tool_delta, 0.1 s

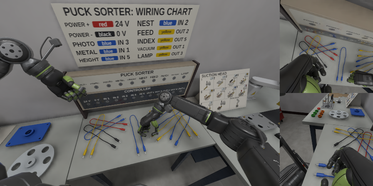R 49 507 246, 9 84 -53, -100 7 -7, 13, tips 17 27 107, 17 67 108, 6 43 74, -10 40 66, -21 39 60. L -216 266 302, 84 49 -24, 34 -82 -46, 13, tips 17 -27 107, 17 -67 108, 6 -43 74, -10 -40 66, -22 -39 60. Base. Head 13 40. Camera 597, 0 65 76, 100 0 0

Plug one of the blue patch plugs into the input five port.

R478522529504498480499t500500500i499500500m500500500r500500499l499500499 L500500500500500500499t500500500i499500500m500500500r500500499l500500500 B500500500
